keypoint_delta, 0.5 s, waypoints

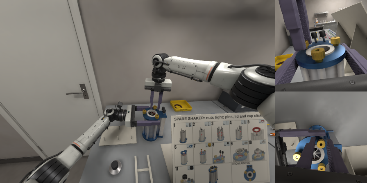R 102 339 433, 0 100 0, 98 0 -18, 29. L 102 372 396, 100 0 0, 0 0 -100, 100. Base. Camera 536, 0 48 88, 100 0 0

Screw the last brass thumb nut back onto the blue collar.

R499501500518499501484499498 L499500500501500511501502491 B500500500
